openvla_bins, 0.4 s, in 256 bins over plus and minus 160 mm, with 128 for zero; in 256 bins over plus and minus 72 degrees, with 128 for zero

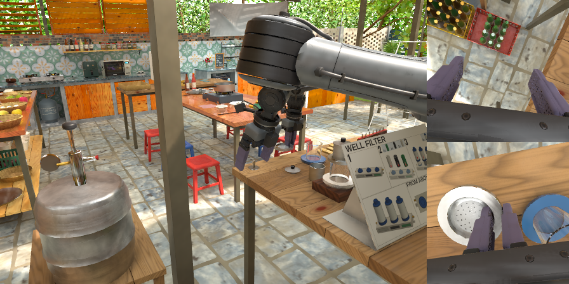R 360 3 1406, -3 91 42, 87 -18 45, 16. L 115 53 862, -18 81 55, 78 -22 58, 94. Base. Camera 1354, -3 -95 -32

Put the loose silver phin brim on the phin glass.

187 97 114 128 131 130 28 128 128 128 128 128 128 255 128 128 128
